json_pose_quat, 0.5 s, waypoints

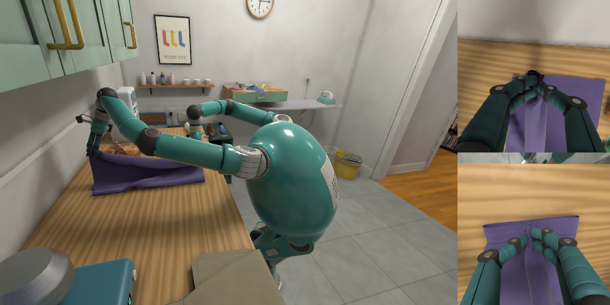R 391 117 941, -12 12 -98, -68 72 17, 2, tips 0 -17 145, 12 2 146, -12 2 146. L 683 430 1045, 23 35 -91, 72 -69 -8, 0, tips 0 12 145, 12 -2 145, -12 -2 145. Base. Camera -166 834 1433, 42 -79 -44, -87 -48 3
{"right": {"position": [0.391, 0.117, 0.941], "rotation": [0.034, 0.369, -0.925, -0.080], "gripper": 0.002, "thumb": [0.000, -0.017, 0.145], "index": [0.012, 0.002, 0.146], "middle": [-0.012, 0.002, 0.146]}, "left": {"position": [0.683, 0.430, 1.045], "rotation": [0.118, -0.902, -0.376, -0.175], "gripper": 0.000, "thumb": [0.000, 0.012, 0.145], "index": [0.012, -0.002, 0.145], "middle": [-0.012, -0.002, 0.145]}, "base": [0.000, 0.000, 0.000]}

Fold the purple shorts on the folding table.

{"right": {"position": [0.390, 0.118, 0.942], "rotation": [0.034, 0.369, -0.925, -0.079], "gripper": 0.000, "thumb": [0.000, 0.009, 0.132], "index": [0.012, -0.016, 0.136], "middle": [-0.012, -0.017, 0.136]}, "left": {"position": [0.682, 0.431, 1.046], "rotation": [0.118, -0.902, -0.376, -0.176], "thumb": [0.000, -0.012, 0.132], "index": [0.012, 0.015, 0.136], "middle": [-0.012, 0.014, 0.136]}, "base": [0.011, -0.012, 0.000]}
